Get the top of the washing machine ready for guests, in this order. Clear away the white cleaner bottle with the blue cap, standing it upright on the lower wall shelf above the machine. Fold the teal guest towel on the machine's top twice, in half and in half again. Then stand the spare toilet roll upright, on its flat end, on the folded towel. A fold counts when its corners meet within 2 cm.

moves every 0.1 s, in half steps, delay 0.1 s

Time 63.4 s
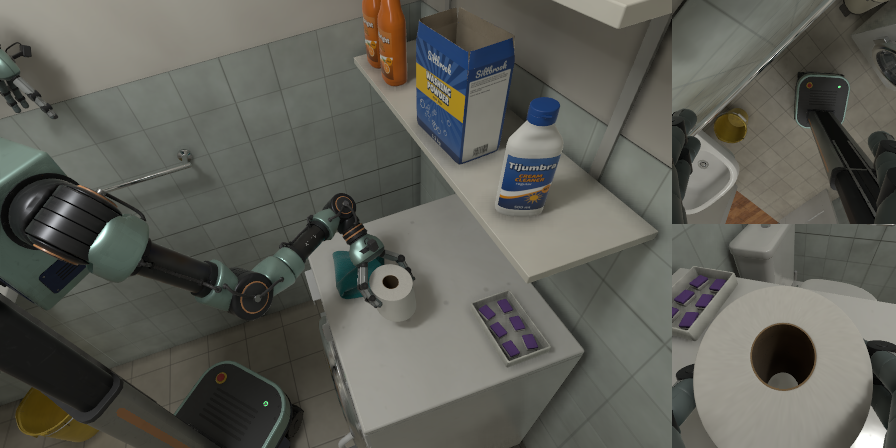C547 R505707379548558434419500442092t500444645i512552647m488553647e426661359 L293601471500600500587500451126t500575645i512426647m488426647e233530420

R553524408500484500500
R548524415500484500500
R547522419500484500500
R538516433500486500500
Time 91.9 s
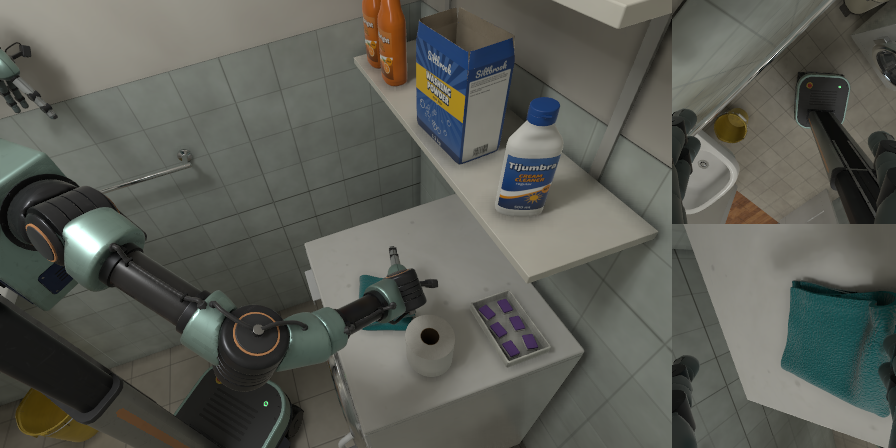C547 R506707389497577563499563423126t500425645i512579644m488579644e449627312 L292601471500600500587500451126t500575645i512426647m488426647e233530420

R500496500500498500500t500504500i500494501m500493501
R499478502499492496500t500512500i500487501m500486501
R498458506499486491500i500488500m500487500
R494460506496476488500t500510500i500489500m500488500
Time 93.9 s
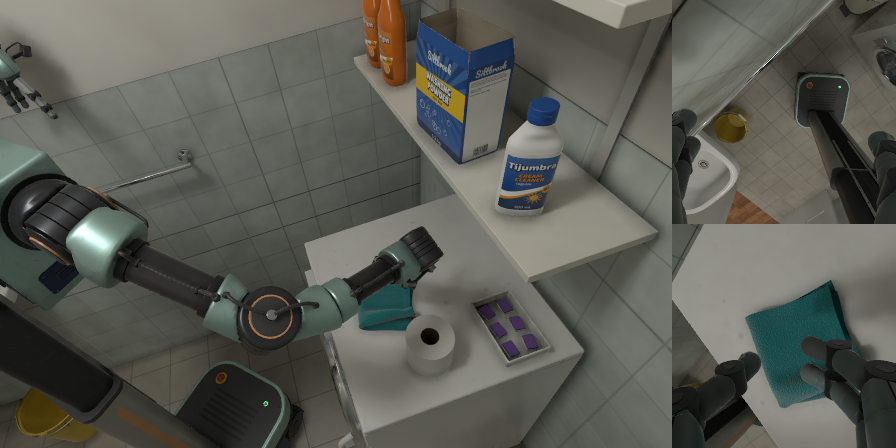C547 R505703390478590538587535466029t500473646i512519647m488519646e452634327 L293601471500600500587500451126t500575645i512426647m488426647e233530420

R498502499493464489500t500511497i500494498m500494498
R498502499493464489500t500515496i500491497m500491497
R498502499493464489500t500498501i500503501m500503501
R498502499491464489500t500495503i500507502m500507502
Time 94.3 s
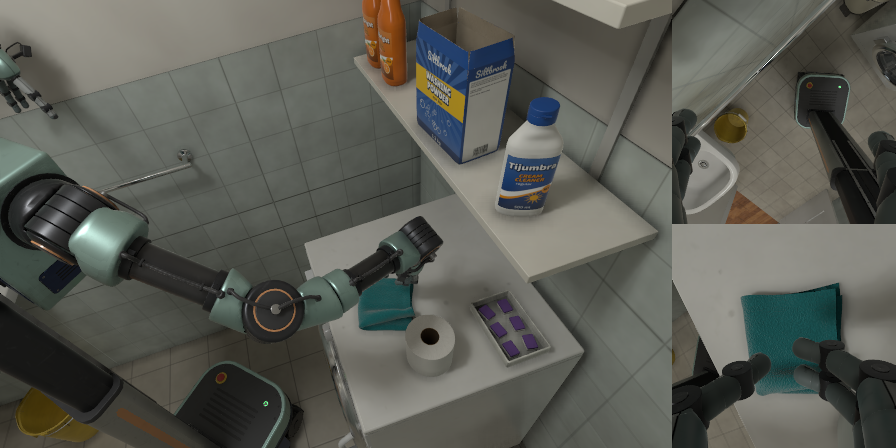C547 R505704390477593529595528486011t500484642i512513644m488513644e452636331 L293601471500600500587500451126t500575645i512426647m488426647e233530420

R498502499491464489500m500509503
R498502499491464489500
R500504500491464489500
R500504500491464490500
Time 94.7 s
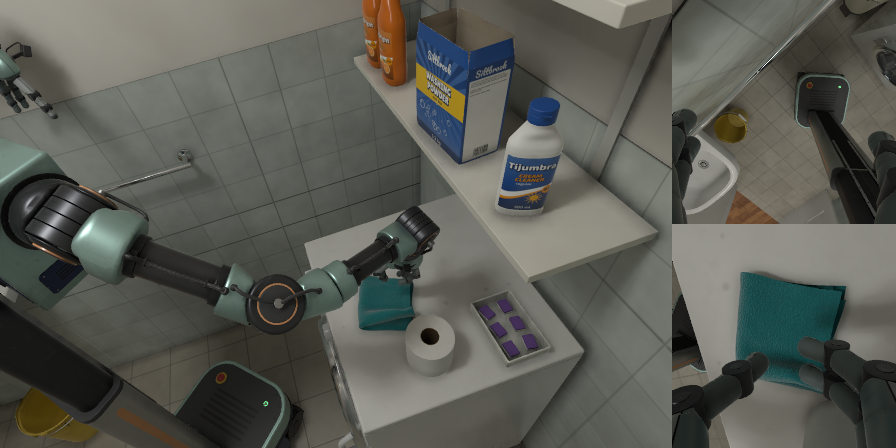C547 R505705390479597516597519513023t500479645i512519646m488520646e451638337 L293601471500600500587500451126t500575645i512426647m488426647e233530420

R499502502491464490500
R499502502491464490500
R499502502491464490500
R500504500491464490500
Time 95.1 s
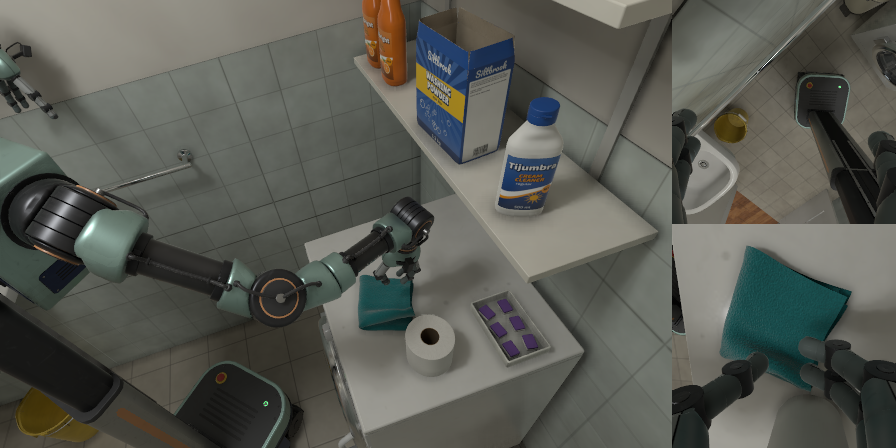C547 R505706390482598506593514535023t500479645i512519646m488520647e451640341 L293601471500600500587500451126t500575645i512426647m488426647e233530420

R500504500491464490500
R500504500491464490500
R499504502490464492500
R501502503490462492500
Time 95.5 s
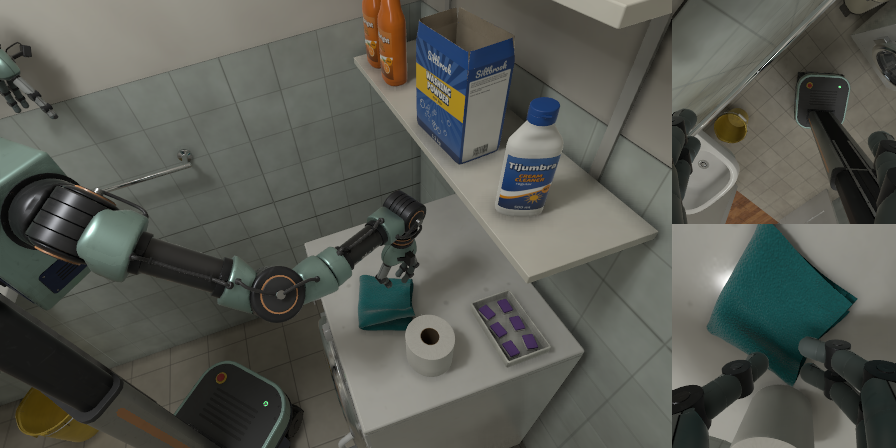C547 R506708390489599495581512557023t500479645i512519646m488520647e449642345 L293601471500600500587500451126t500575645i512426647m488426647e233530420

R502502501488464492500
R502502501488464492500
R499504502490464492500
R499504502490464492500
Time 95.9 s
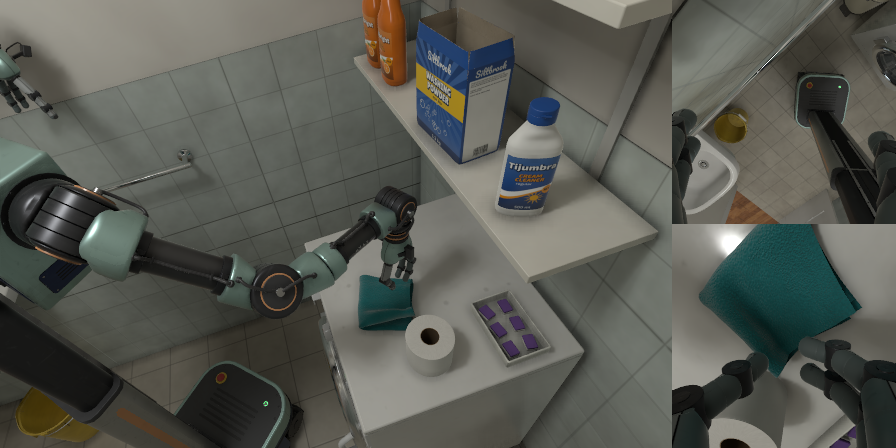C547 R507709390497599485564513576023t500479645i512519646m488520647e447645348 L293601471500600500587500451126t500575645i512426647m488426647e233530420

R500504500488464492500
R500504500488464492500
R500506500488464492500
R499506502489466494500
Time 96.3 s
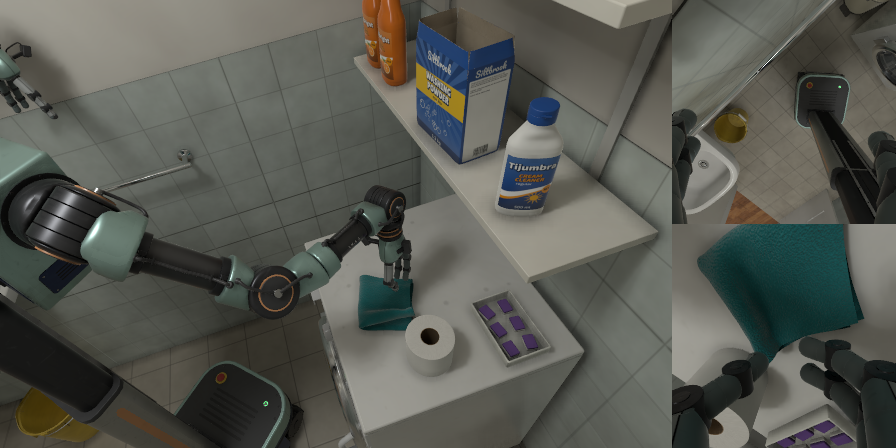C547 R508710391509597477540518590023t500479645i512519646m488520647e444649350 L293601471500600500587500451126t500575645i512426647m488426647e233530420

R500504500489466494500
R500502500489466494500
R498504499489468494500
R496502499491476497500
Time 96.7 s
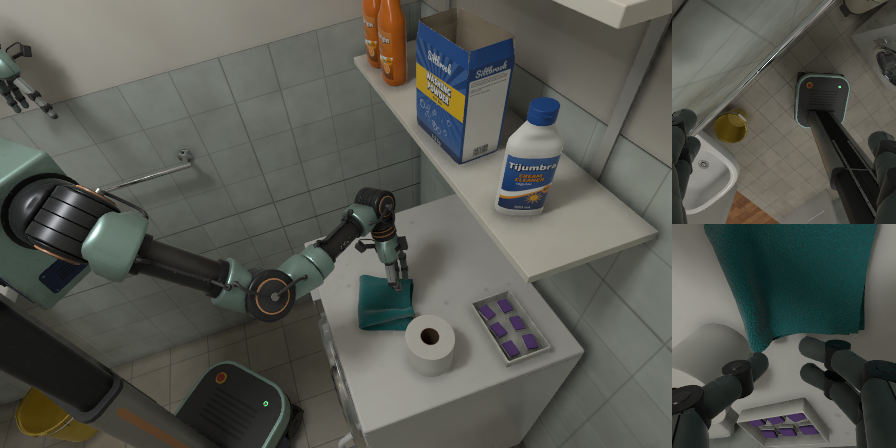C547 R508711391518595473520523595023t500479645i512519646m488520647e442651350 L293601471500600500587500451126t500575645i512426647m488426647e233530420

R496500499492484497500
R498500499496490499500
hold
hold
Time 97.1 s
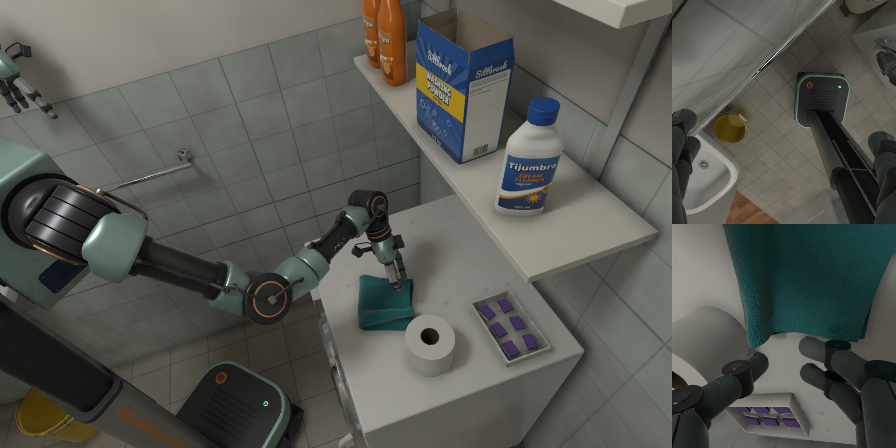C547 R508712391523593471507528596023t500479645i512519646m488520647e440652350 L293601471500600500587500451126t500575645i512426647m488426647e233530420

hold
R498512506
R499530515501502498500
R498542518
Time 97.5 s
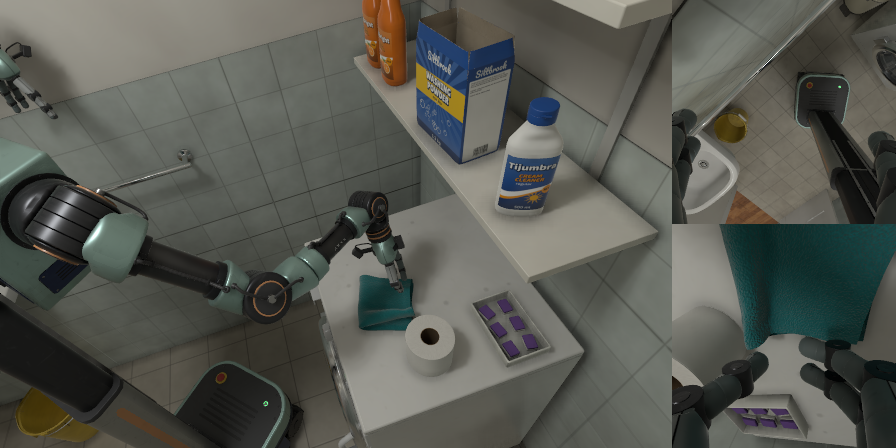C547 R508715392523593471508528596023t500479645i512519646m488520647e439653352 L293601471500600500587500451126t500575645i512426647m488426647e233530420

R497544514
R500540506
R499536497
R499528496
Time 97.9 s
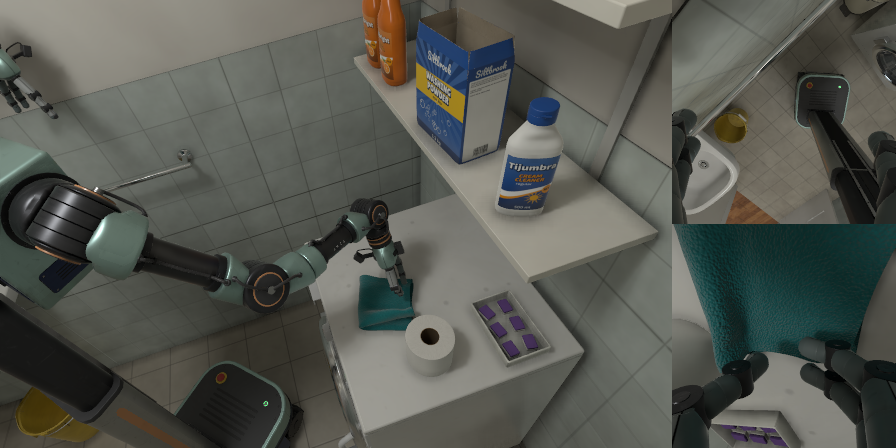C547 R508724394523593471508528596023t500479645i512519646m488520647e437654358 L293601471500600500587500451126t500575645i512426647m488426647e233530420

R498522495
R499512497
hold
hold
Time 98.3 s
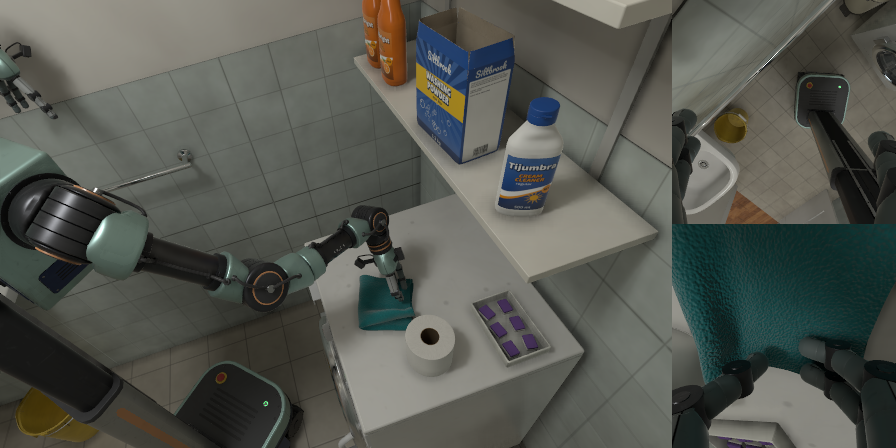C547 R508727394524593471508528596023t500479645i512519646m488520647e437654359 L293601471500600500587500451126t500575645i512426647m488426647e233530420

hold
hold
R499500497
R499504497
R498506499
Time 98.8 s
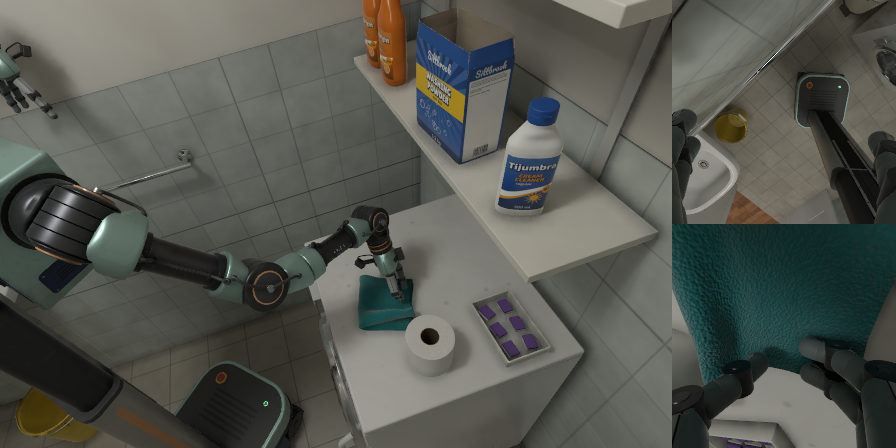C547 R508728394524593471508528596023t500479645i512519646m488520647e437654359 L293601471500600500587500451126t500575645i512426647m488426647e233530420

R498506499
R498506499
R498506499
R499506497i500501501
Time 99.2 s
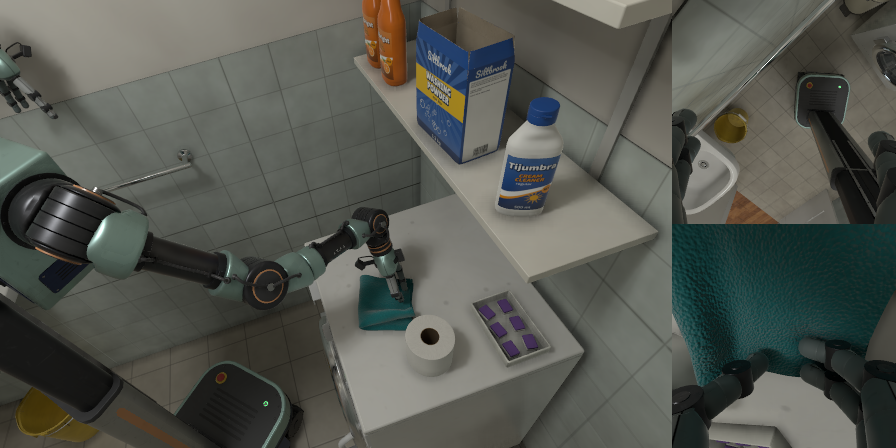C547 R508729394524593471508528596023t500479645i512519646m488520647e437654360 L293601471500600500587500451126t500575645i512426647m488426647e233530420

R499508497
R497508497
R499498497i500502501
R499496497
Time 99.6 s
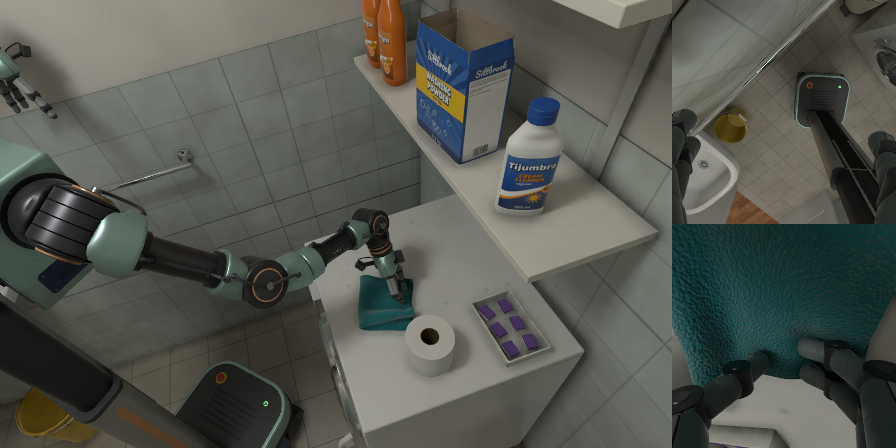C547 R508730394524593471508527596023t500479645i512518646m488520646e437654360 L292601471500600500587500451126t500575645i512426647m488426647e233530420

Ri500503501
Ri500503501
hold
Ri500504501
Rt500487500
Rt500476502
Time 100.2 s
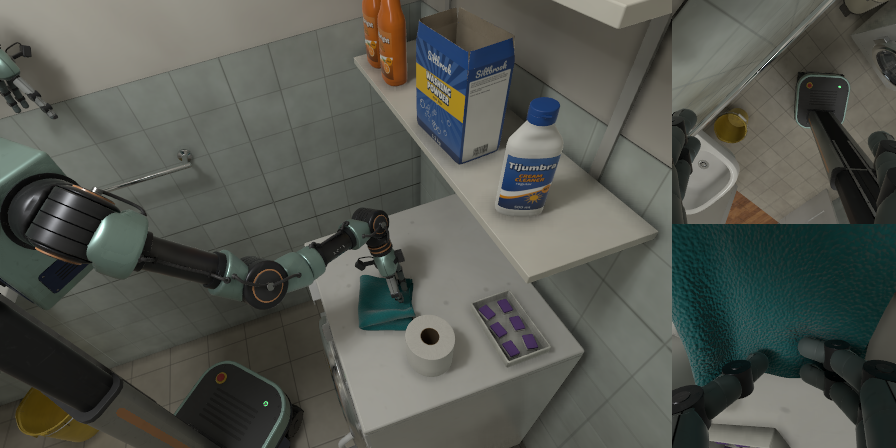C547 R508730394524593471508528596023t500479645i512519646m488520647e437654360 L293601471500600500587500451126t500575645i512426647m488426647e233530420

Rt500476502i500503501
Rt500485501
Rt500490501
Rt500493501
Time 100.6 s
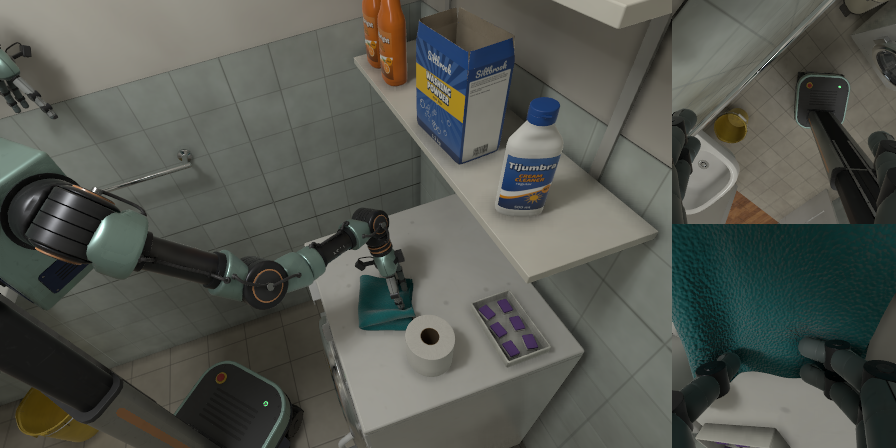C547 R508730394524593471508528596047t500455647i512519646m488520647e437654360 L293601471500600500587500451126t500575645i512426647m488426647e233530420

Rt500493501
Rt500493501
Rt500493500
Rt500493500
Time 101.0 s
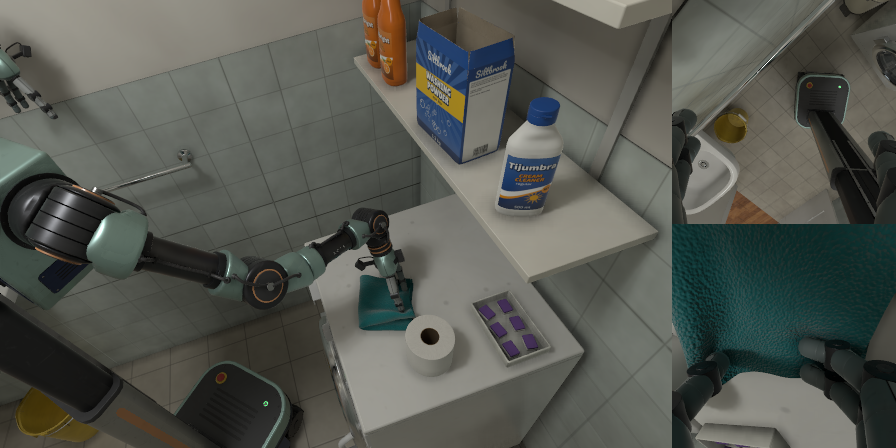C547 R508730394524593471508528596056t500446649i512519646m488520647e437654360 L293601471500600500587500451126t500575645i512426647m488426647e233530420

Rt500493500
Rt500493500
Rt500493499
Rt500492498
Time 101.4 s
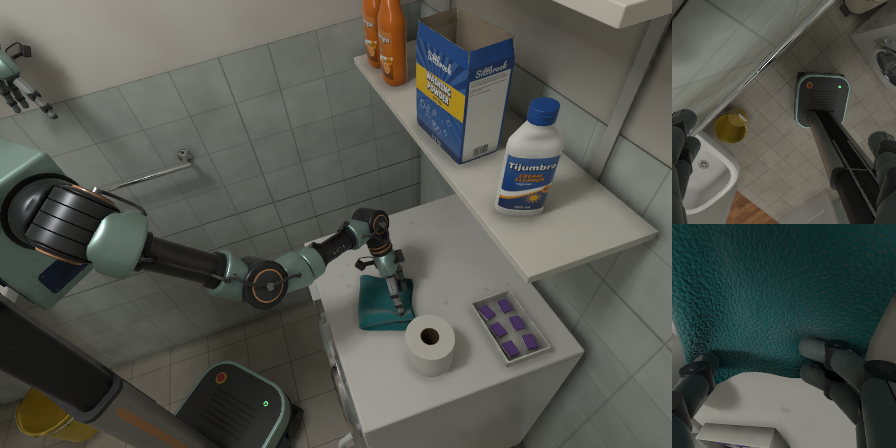C547 R508730394524593471508528596066t500436649i512519646m488520647e437654360 L293601471500600500587500451126t500575645i512426647m488426647e233530420

Rt500492498
Rt500493498
Rt500494498
R499500497503500499500t500494498
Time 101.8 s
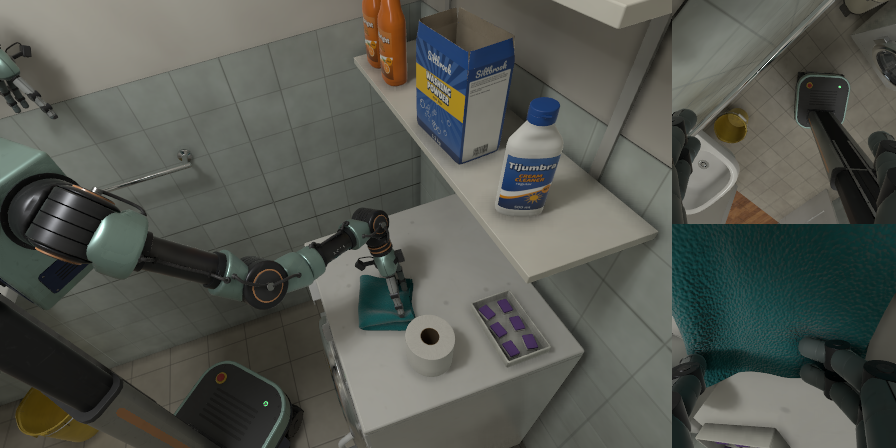C547 R508730394524593471508528596074t500428647i512519646m488520647e437654360 L293601471500600500587500451126t500575645i512426647m488426647e233530420

R499502496509500499500
R498502495515500499500t500497499
R498502493520500498500
R498502495520500498500
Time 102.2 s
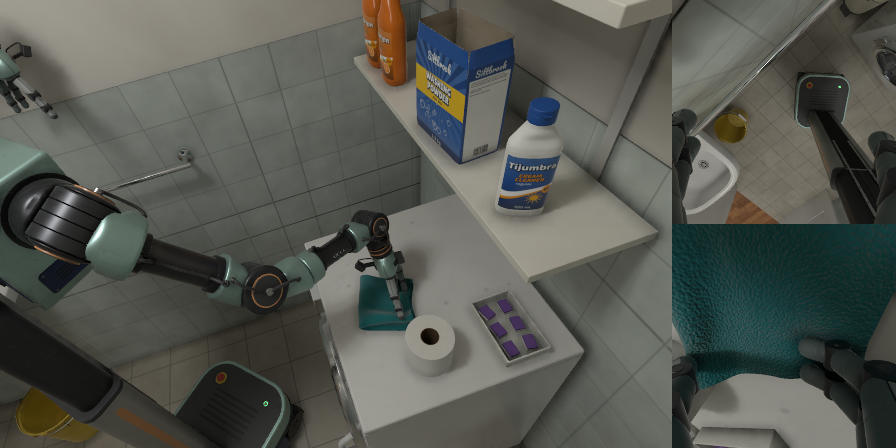C547 R508730394525594478508521598080t500422645i512519646m488520647e436655353 L293601471500600500587500451126t500575645i512426647m488426647e233530420

hold
hold
R500500500
hold
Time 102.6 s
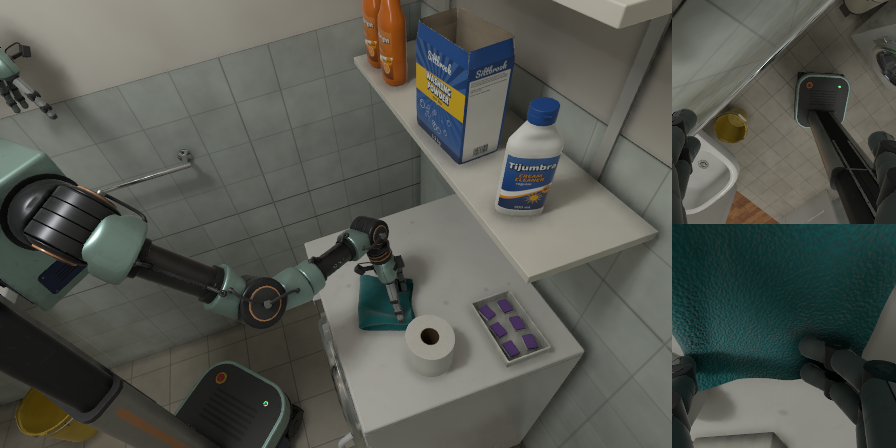C547 R508730393525596484509514599081t500422644i512519647m488520647e437655350 L293601471500600500587500451126t500575645i512426647m488426647e233530420

Rt500491495
Rt500489494
hold
hold
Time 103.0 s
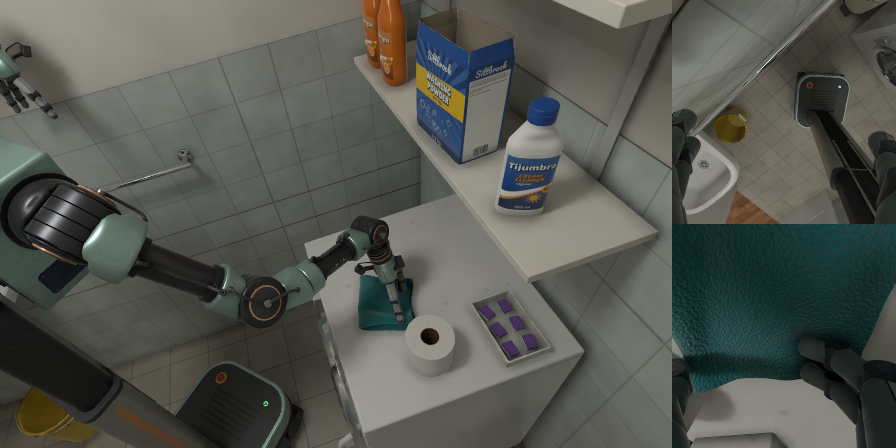C547 R508730393525596485509514599089t500414640i512519646m488520647e437655350 L293601471500600500587500451126t500575645i512426647m488426647e233530420

hold
hold
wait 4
R500488500
R499476502
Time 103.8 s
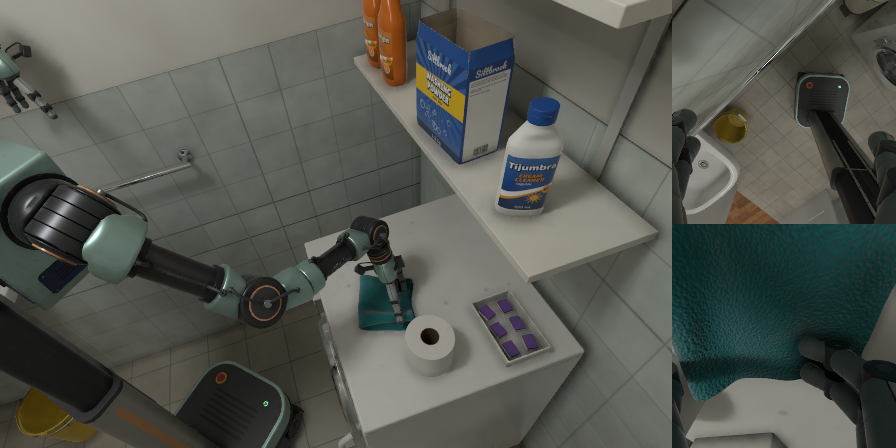C547 R508730393525596485509514599091t500411639i512519646m488520647e437655350 L293601471500600500587500451126t500575645i512426647m488426647e233530420

R499466502
R499460502
R499462502
R499468502
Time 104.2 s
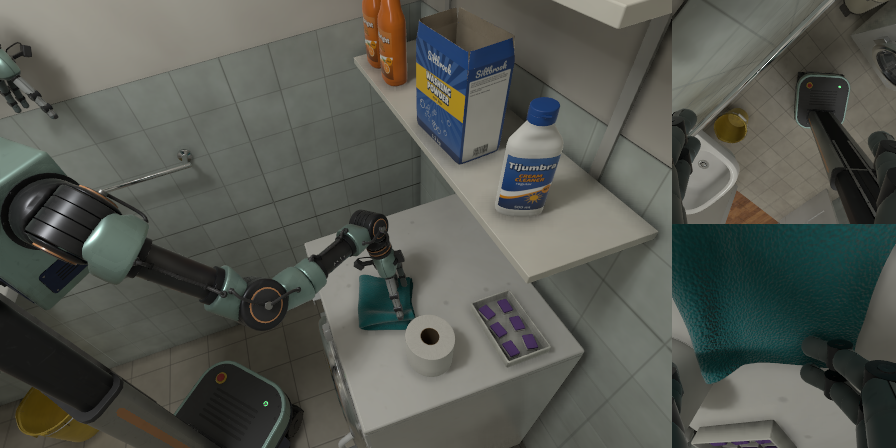C547 R508723394525596485508514599093t500411639i512522647m488520647e438654347 L293601471500600500587500451126t500575645i512426647m488426647e233530420

R498482499
hold
R499498497
hold
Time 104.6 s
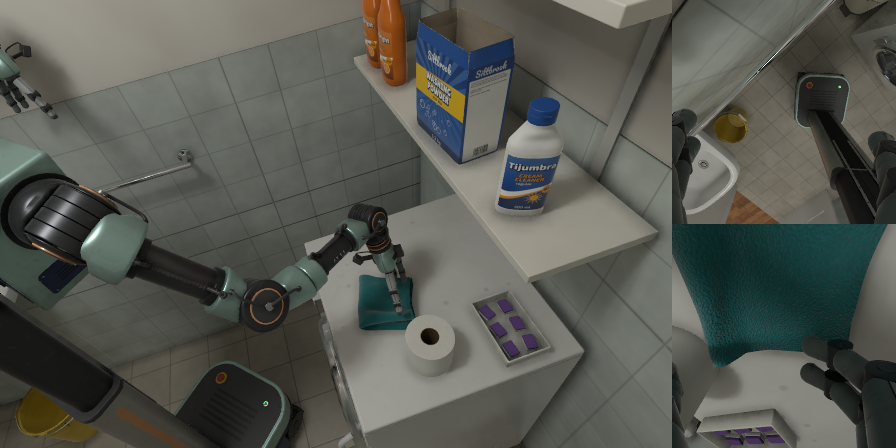C547 R508720394525596484509514599093t500411639i512522647m488520647e438654347 L293601471500600500587500451126t500575645i512426647m488426647e233530420

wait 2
Rt500509504
Rt500514507
R498498499t500522510
Rt500523508
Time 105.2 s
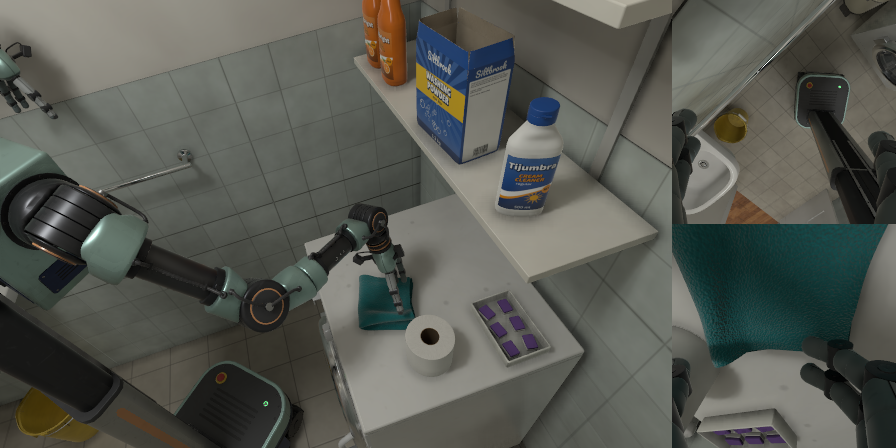C547 R508720394525596484509514599083t500421644i512522647m488520647e439654347 L293601471500600500587500451126t500575645i512426647m488426647e233530420

Rt500518505
Rt500512502
Rt500511500
Rt500510500
